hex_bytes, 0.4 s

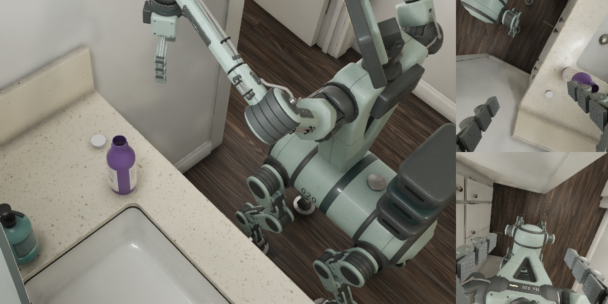R 238 940 1240, 0 100 0, 72 0 70, 116. L -42 985 916, 0 100 0, -11 0 -99, 116. Camera 2100, 8 82 56, 100 -10 0

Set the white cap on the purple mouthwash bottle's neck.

80080080080080080000172E84E8707FE80E48F000
